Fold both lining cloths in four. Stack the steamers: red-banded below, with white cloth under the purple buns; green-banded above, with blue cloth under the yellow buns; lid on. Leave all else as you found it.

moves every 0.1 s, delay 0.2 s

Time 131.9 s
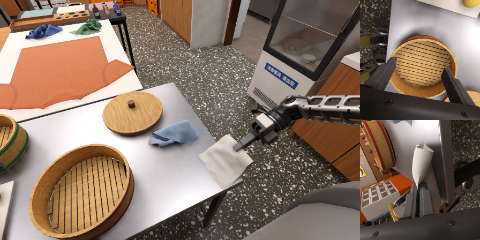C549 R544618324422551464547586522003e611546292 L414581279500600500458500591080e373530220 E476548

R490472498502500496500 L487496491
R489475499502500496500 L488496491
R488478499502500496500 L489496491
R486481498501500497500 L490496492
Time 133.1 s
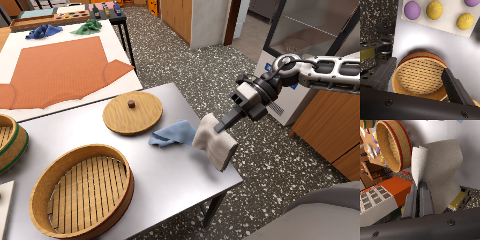C549 R522590320430563467557578527003e613537291 L400575268500600500458500591080e373529202 E476548

R464488491 L491497492
R464489490501500499500 L491497493
R464491489 L491497493
R464492490500500499500 L491498493
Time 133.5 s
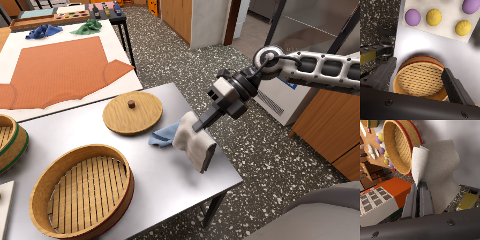C549 R507584316431565468559576527003e608543298 L396574265500600500458500591080e373529197 E476548

R464494490500500499500 L491499493
R465496490501500499500 L492499493
R466498490501501499500 L492499493
R467499491 L492500493
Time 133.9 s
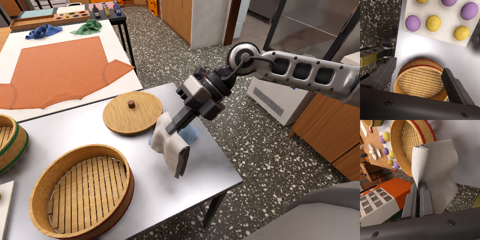C549 R491581312432566468560575528003e597551307 L392573262500600500458500591080e374529193 E476548

R468499491 L492500494
R469500491501500499500 L491500494
R468501491 L492500494
R468501491500500499500 L492500494
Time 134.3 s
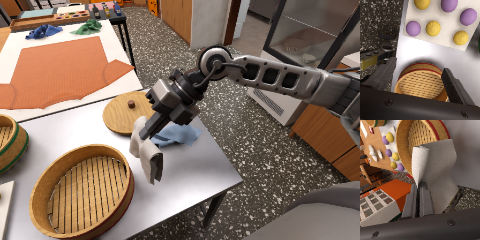C549 R477580308432567469561574528003e584556314 L389573259500600500458500591080e375529189 E476548

R468501491500500499500 L492500494
R468501491 L492500495
R468501491501500499500 L492500495
R467501491 L492500495
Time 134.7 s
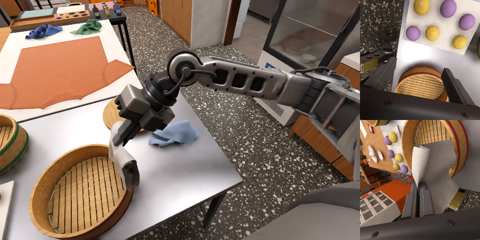C549 R463581304434568469562573528003e569559319 L385573256500600500458500591080e376529185 E476548

R467502491 L492500494
R467503490 L492500494
R468504490501500499500 L493500495
R470504491 L493500496
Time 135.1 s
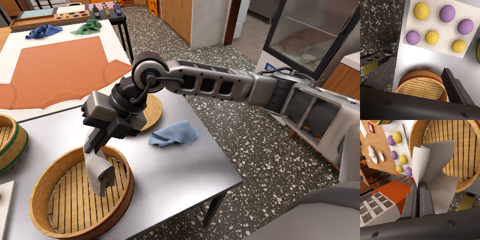C549 R448581300435569469563572529003e554561322 L382573254500600500458500591080e377529183 E476548

R472504492 L494500496
R477503494500501500500 L495500497
R484503496 L496500498
R492502498
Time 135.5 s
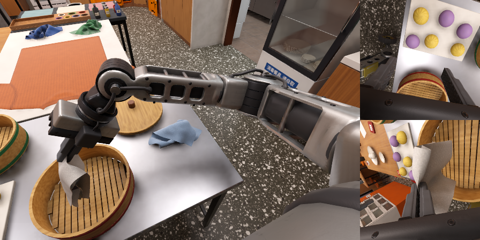C549 R435583296435570470564571530003e540561321 L379573252500600500458500591080e378529181 E476548

hold
hold
hold
R500500500500500499500
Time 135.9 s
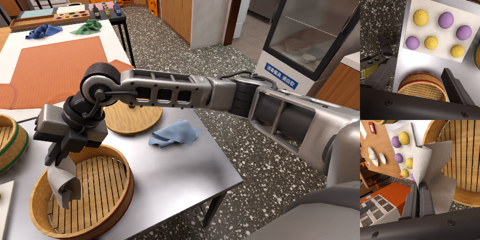C549 R430584295435570470564571529003e536561320 L378573252500600500458500591080e379528180 E476548

hold
hold
hold
hold
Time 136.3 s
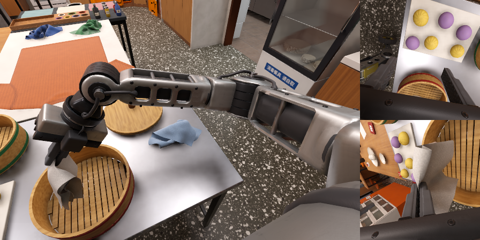C549 R430584295436571470564571529003e536561320 L378573252500600500458500591080e379528180 E476548

hold
hold
hold
hold
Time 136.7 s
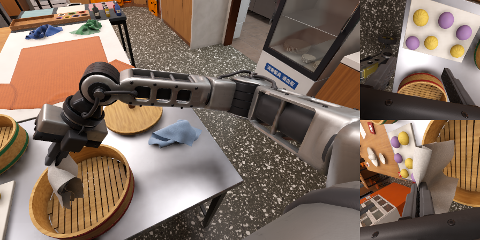C549 R431584295436571470564571529003e536561320 L378573252500600500458500591080e379528180 E476548

hold
hold
hold
hold
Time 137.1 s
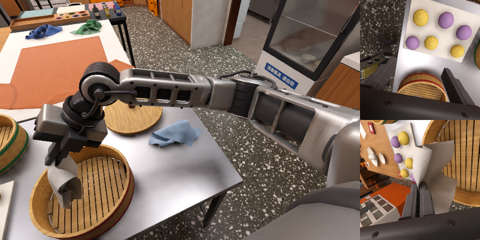C549 R431584295436571470564571529003e536561320 L378573252500600500458500591080e378528180 E476548

R498501499501500498500
R496502498502500496500
R494504497503500494500
R492505497504500492500
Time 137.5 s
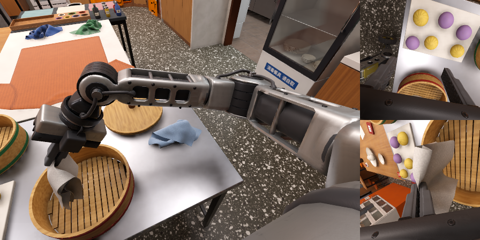C549 R430584295437572471566569530003e535561320 L378573252500600500458500591080e378528180 E476548

R491506496505500490500
R491506495505500489500
R492507495505500489500
R492507496505500490500
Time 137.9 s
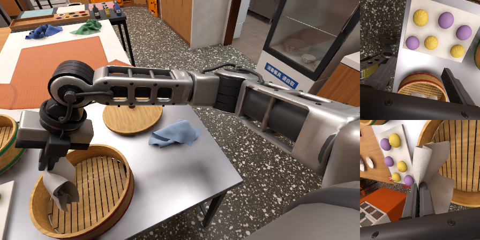C549 R426587293447581476574558534003e527557320 L378573252500600500458500591080e378528180 E476548

R493507497505500490500
R493507497505500490500
R493507497506500490500
R493507497505500489500
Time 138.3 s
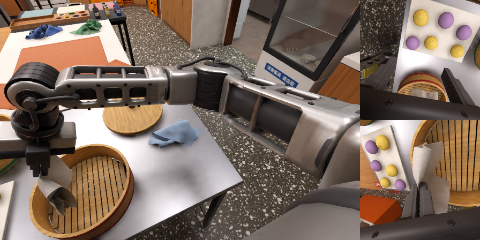C549 R423590292461590482582544537003e516552317 L378573252500600500458500591080e378528180 E476548

R494507497505500489500
R495507497505500490500
R495507497505500490500
R495507497505500490500
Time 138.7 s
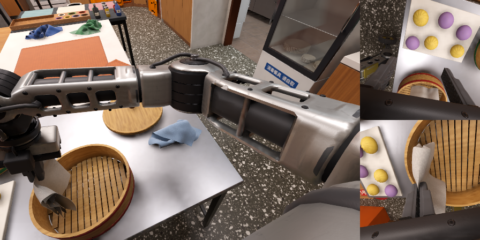C549 R420593290476596489588527540003e505547312 L378573252500600500458500591080e379528180 E476548

R495506498505500490500
R496506499505500491500
R497505499503500494500
R499503500502500496500e492493492
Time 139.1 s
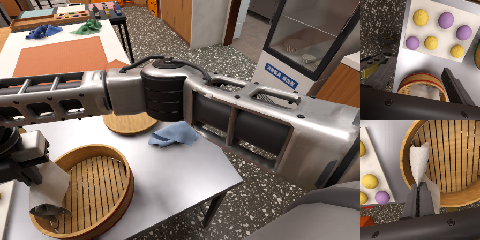C549 R418596289491599495590510542003e496543305 L378573252500600500458500591080e379528180 E476548

hold
hold
hold
hold
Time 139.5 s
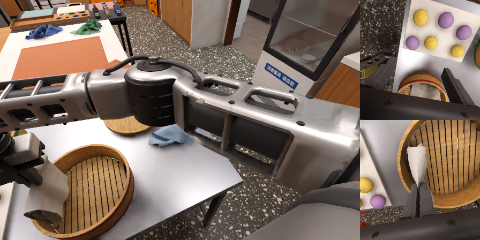C549 R418597289496600498591505542003e491541300 L378573252500600500458500591080e378528180 E476548

hold
hold
hold
hold
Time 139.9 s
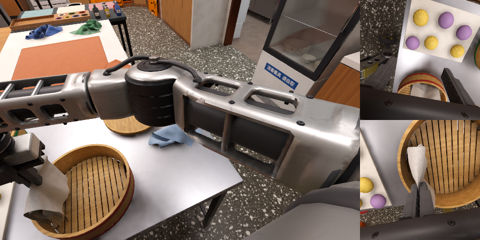C549 R418597289496600498591505542003e492541300 L378573252500600500458500591080e379528180 E476548

hold
hold
hold
hold
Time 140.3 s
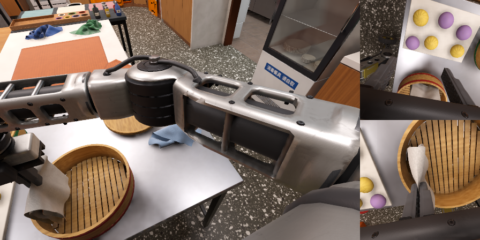C549 R418597289496600498591505542003e491541301 L378573252500600500458500591080e379528180 E476548

hold
hold
hold
hold
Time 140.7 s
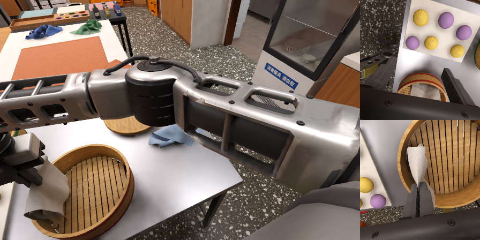C549 R418597289496600498591505542003e492541301 L378573252500600500458500591080e379528180 E476548

hold
hold
hold
R500504500
R500507500
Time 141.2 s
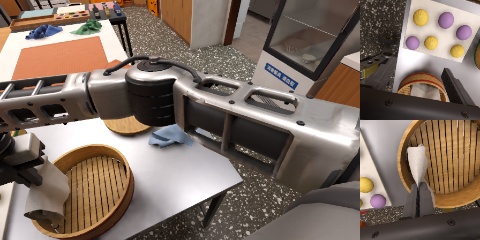C549 R418597289496600498591505542003e492541301 L378573252500600500458500591080e379528180 E476548

R500510500500500501500
R501511500499500502500
R503509502499500503500
R505507503499500503500
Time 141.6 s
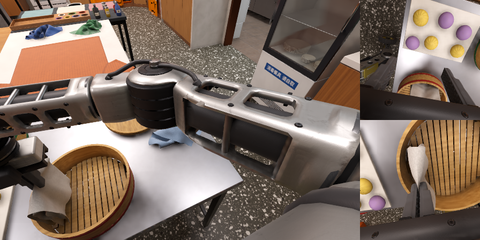C549 R418600289495600498591506542003e492543300 L378573252500600500458500591080e379528180 E476548

R509506504498500504500
R512504506497500504500
R515503507497500504500
R515504506498500504500
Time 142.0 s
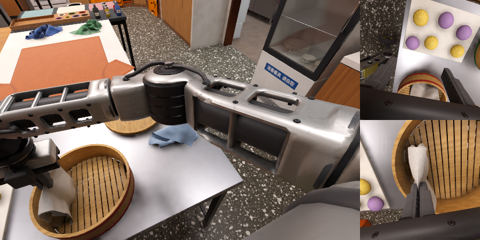C549 R421604291489599495590512542003e497546305 L378573252500600500458500591080e379528180 E476548

R514505506498500504500
R512506506498500503500
R511506506498500503500
R511507505498500503500
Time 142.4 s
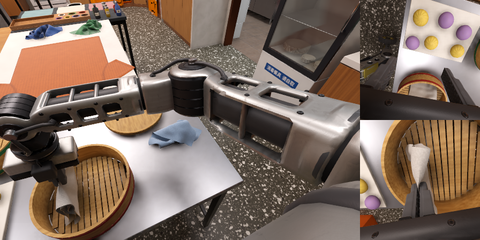C549 R427605293483598492589519541003e506549312 L378573252500600500458500591080e379528180 E476548

R511508505499500503500
R511509505499500503500
R510509505498500504500
R510509505498500504500
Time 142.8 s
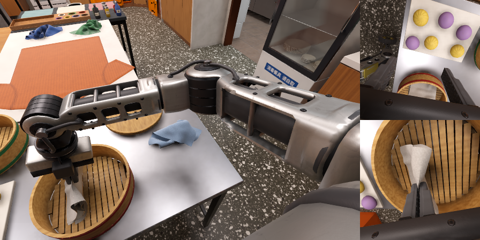C549 R432608296478597490588524541003e513551316 L378573252500600500458500591080e378528180 E476548

R510509505
R509509504499500501500
R509510504499500502500
R509510505
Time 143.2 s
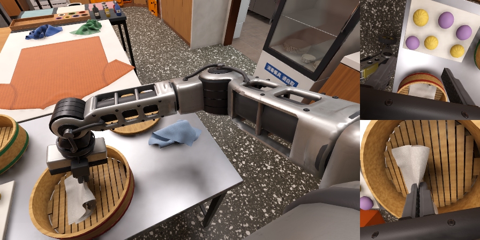C549 R436612298474596488587528540003e520555318 L378573252500600500458500591080e378528180 E476548

R510511505500500501500
R509511504499500501500
R508512504
R509512504
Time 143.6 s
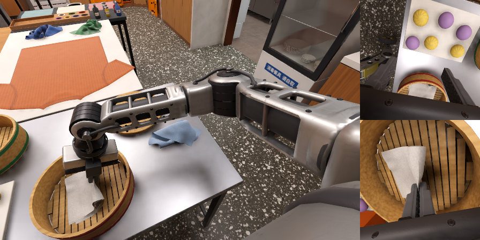C549 R440617300472595487586531540003e525557319 L378573252500600500458500591080e379528180 E476548

R508512504500500501500
R508512504
R508511503
R506510502
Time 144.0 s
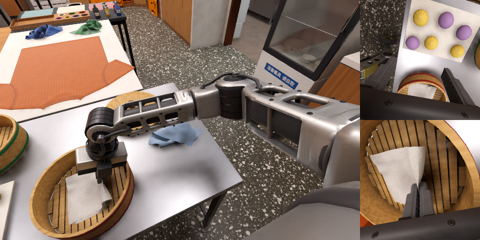C549 R444622301471595487586532539003e530560320 L378573252500600500458500591080e379528180 E476548

R505509502
R504507502
hold
hold
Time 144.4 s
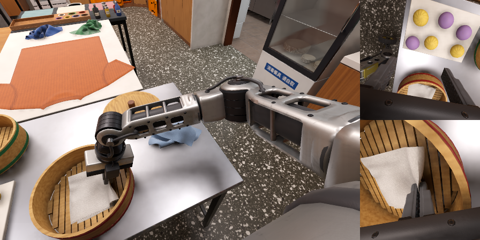C549 R446626302471595486586532539003e533562319 L378573252500600500458500591080e379528180 E476548

hold
R500501500
R499502500
R499502500
R500502500
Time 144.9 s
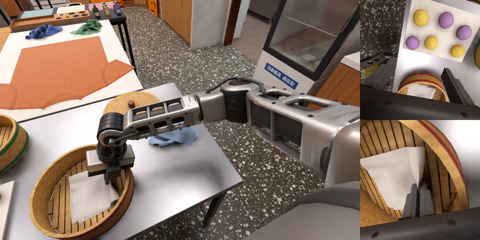C549 R447627303471595487586532539003e533562319 L378573252500600500458500591080e378528180 E476548

R500502500
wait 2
R500501500500500499527
hold
R500501500500500500500
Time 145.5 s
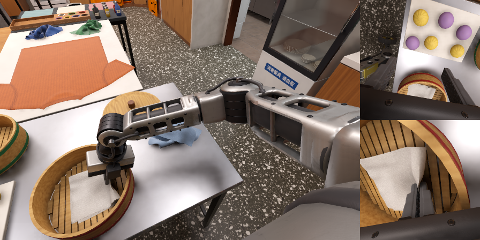C549 R446628303471595487586532539003e533563319 L378573252500600500458500591080e378528180 E476548

hold
hold
hold
hold
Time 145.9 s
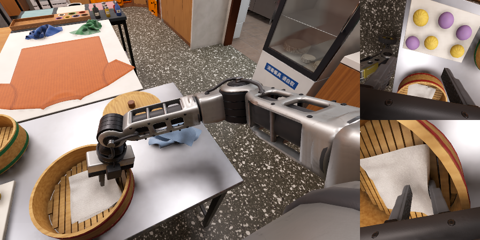C549 R446628303471595486586532539030e533563319 L378573252500600500458500591080e379528180 E476548

hold
R500497500
R501495500500500499504
R503491501501500499500
R504488501501500499500
R505485503501500499500
R506483504501500498500
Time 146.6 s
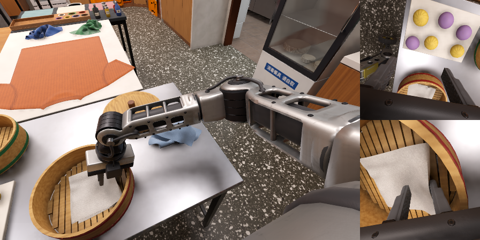C549 R447626303472595487586531539034e533562320 L378573252500600500458500591080e379528180 E476548

R508479505
R508475505501500498500
R510470507501500497500
R511467509501500497505
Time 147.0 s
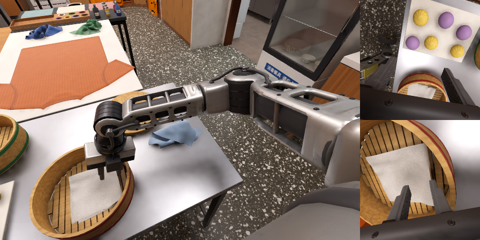C549 R450618304474596488587529540034e535557322 L378573252500600500458500591080e379528180 E476548

R513468511501500497500
R515474512501500497500
R517484514501500497500
R520493515501500496500
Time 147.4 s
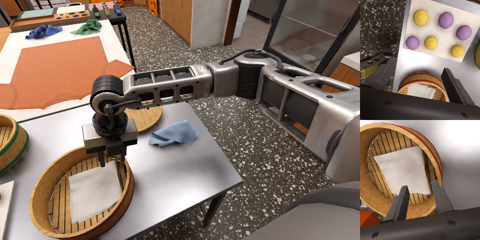C549 R455605308478597490588524540039e538550325 L378573252500600500458500591080e379528180 E476548

R524498519501500496500
R529500523501500497500
R534501527502500497500
R537500528502500497500
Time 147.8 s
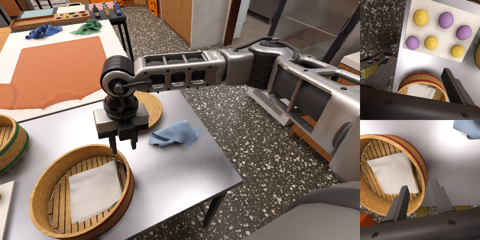C549 R463600315483598492589519540039e545546327 L378573252500600500458500591080e379528180 E476548

R539500529501500496500e533492499
R540500530501500496500e531490498
R539500530502500496500
R537501528502500497500
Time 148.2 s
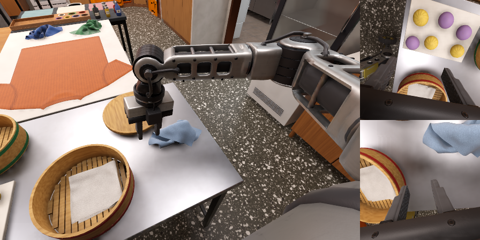C549 R479600326487599494590514541039e558544327 L378573252500600500458500591080e379528180 E476548

R535501526502500497500
R533502524501500497500
R530506522501500497500
R529512520501500497500
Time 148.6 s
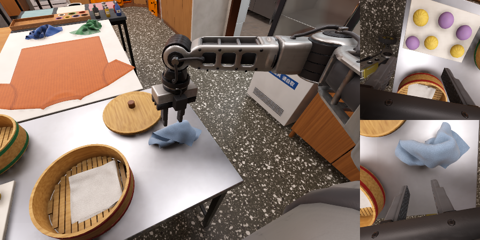C549 R496600339492600497591509541039e570541325 L378573252500600500458500591080e378528180 E476548

R528517519501500497500
R527520518501500498500
R524521517501500498500
R522521516501500498500
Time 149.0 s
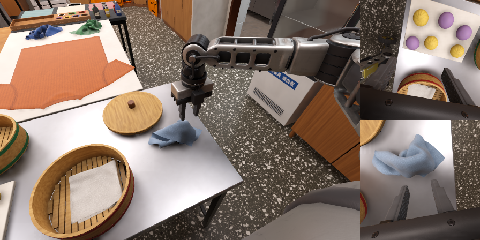C549 R509605348496600498591505541039e577541322 L378573252500600500458500591080e379528180 E476548

R517517512501500498500
R513513508501500499500
R507507504
hold
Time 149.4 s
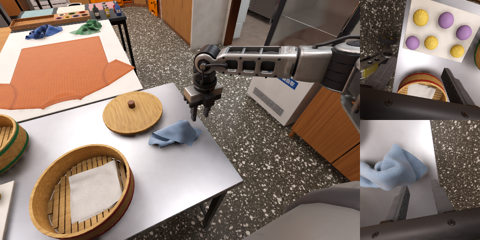C549 R518613354499600499591502541039e580544320 L378573252500600500458500591080e378528180 E476548

hold
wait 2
R501501501499500502505
R503503503498500505511
R506505504496500509500
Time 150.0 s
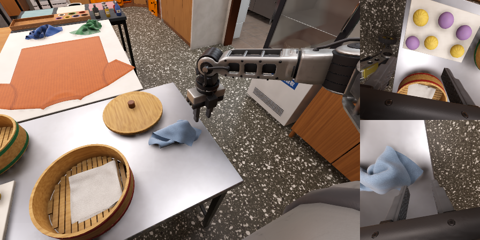C549 R520615355499600499591501542039e581544320 L378573252500600500458500591080e378528180 E476548

R506507505495500511508
R506509505494500513500
R506511504493500513507
R504511504494500514500
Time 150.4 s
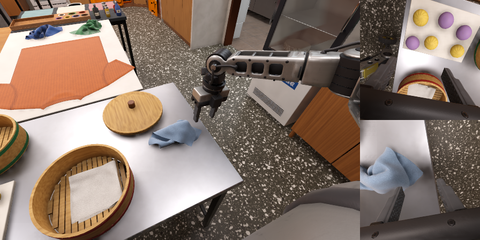C549 R522617357487599494590514541058e585545318 L378573252500600500458500591080e378528180 E476548

R503512503494500514507
R502513502494500514500
R499514501494500513500
R498516499495500511500
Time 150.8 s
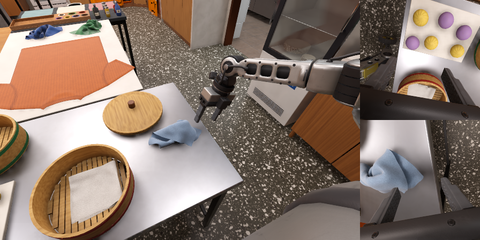C549 R524622358467593485585536539072e587549315 L378573252500600500458500591080e379528180 E476548

R498518499496500508503
R498518499497500507500
R498518499498500506500
R498515499498501504500
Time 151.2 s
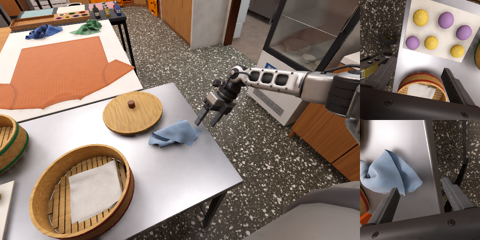C549 R523629358452585478577553535075e585555314 L378573252500600500458500591080e378528180 E476548

R498511500498501503500
R499506500499500502500
hold
hold
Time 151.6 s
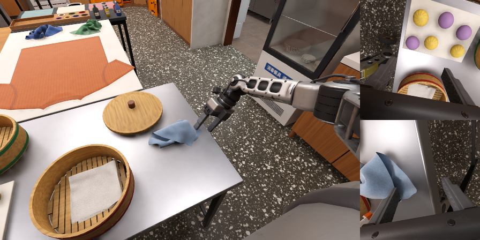C549 R523636358446581475574559533075e582560314 L378573252500600500458500591080e379528180 E476548

hold
R501501500
R500502501
R500503500
R500502500
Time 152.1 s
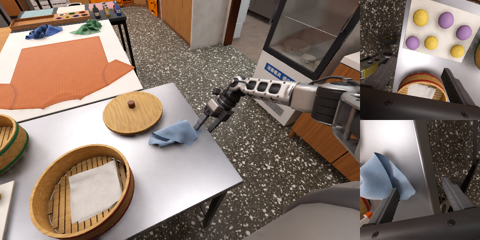C549 R523636358446580475573560533075e581560314 L378573252500600500458500591080e379528180 E476548

R500502500
R500502500
R500503500
R500503500
